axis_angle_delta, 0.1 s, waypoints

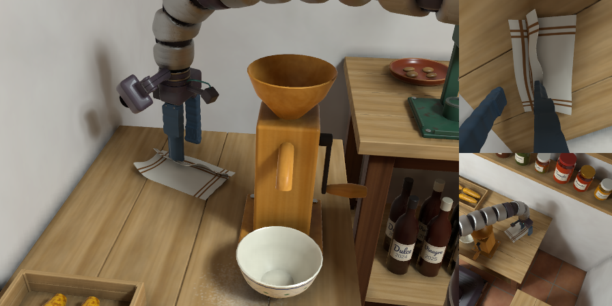R 644 -380 852, 4 -3 -100, 30 95 -1, 60. Camera 395 496 1413, 13 -84 -53, -99 -14 -1

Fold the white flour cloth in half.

position: -0.8 -2.1 1.3; rotation: -1.00 -0.03 0.02 2.2
